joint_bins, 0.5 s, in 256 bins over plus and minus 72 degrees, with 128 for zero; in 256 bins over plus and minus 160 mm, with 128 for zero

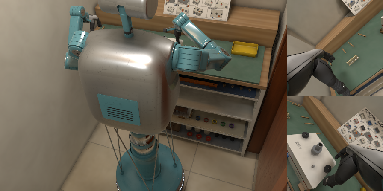R joints 54 24 -54 104 30 -84 43, 526 -76 966, 0 1 -100, 97 26 0, 50, tips 15 2 124, 15 91 126, 6 43 75. L joints 23 34 17 107 37 -94 -4, 482 439 992, 0 0 -100, -100 0 0, 96, tips 15 12 123, 21 -106 124, 4 -106 125. Torso joints 350. Base. Camera -765 -413 1984, 60 29 -74, 32 -94 -10

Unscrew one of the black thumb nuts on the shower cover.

125 127 126 124 124 133 128 90 128 137 128 128 118 128 128 128 127 128 128 128 128 128 128 128 255 128 128 128 128 128 128 128 128 128 128 128 128 128
